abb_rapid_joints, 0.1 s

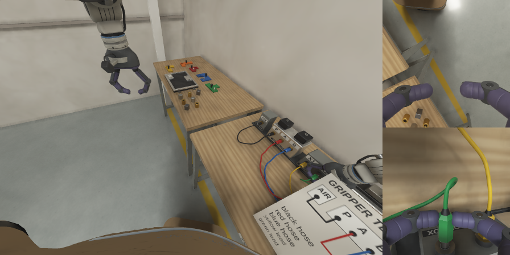R joints 72 74 -93 95 -52 -3 79, 390 -461 899, 27 15 -95, 83 46 31, 9, tips 0 -14 128, 0 12 128. L joints 136 12 -140 70 -73 54 52, 461 272 1201, 0 0 -100, -12 99 0, 28, tips 0 23 130, 0 -22 131. Torso joints 584. Base. Camera 96 10 1454, 67 11 -73, 15 -99 0
T_ROB_R: MoveAbsJ [72.3,74.1,-93.2,94.7,-51.9,-3.4,79.2], vmax, fine, tool0;
T_ROB_R: g_MoveTo 9.3;
T_ROB_R: Set_thumb [0.0,-14.2,128.4];
T_ROB_R: Set_index [0.0,11.7,128.5];
T_ROB_L: MoveAbsJ [136.4,12.5,-140.0,70.2,-72.9,53.9,52.4], vmax, fine, tool0;
T_ROB_L: g_MoveTo 28.5;
T_ROB_L: Set_thumb [0.0,22.9,130.1];
T_ROB_L: Set_index [0.0,-22.1,130.6];
Set_torso [584.2];
Set_base [0.0,0.0,0.0];

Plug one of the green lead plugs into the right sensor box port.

T_ROB_R: MoveAbsJ [72.4,73.8,-93.1,93.4,-52.0,-2.8,78.4], vmax, fine, tool0;
T_ROB_R: g_MoveTo 0.0;
T_ROB_R: Set_thumb [0.0,2.7,116.3];
T_ROB_R: Set_index [0.0,-13.2,111.7];
T_ROB_L: MoveAbsJ [136.4,12.4,-140.0,70.1,-72.9,53.9,52.3], vmax, fine, tool0;
T_ROB_L: g_MoveTo 28.4;
T_ROB_L: Set_thumb [0.0,23.1,130.1];
T_ROB_L: Set_index [0.0,-22.1,130.5];
